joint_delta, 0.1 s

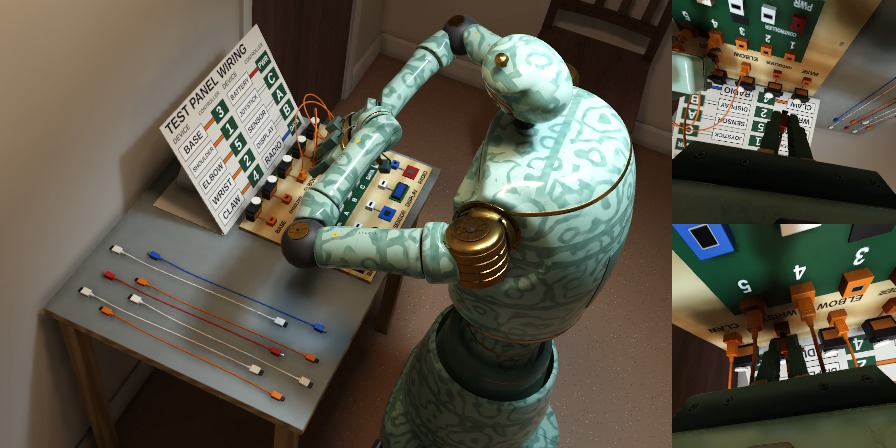R joints 88 40 -105 111 52 -78 112, 566 -164 51, 61 1 -79, -2 100 0, 12. L joints 82 14 -78 117 91 -139 143, 497 14 181, 58 2 -81, -3 100 1, 12. Torso joints 231. Base. Camera 32 1151 1433, 22 -61 -76, -90 -43 9

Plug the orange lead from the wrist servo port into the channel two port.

R494499499495493505500488 L500500500499499501499488 B500500500
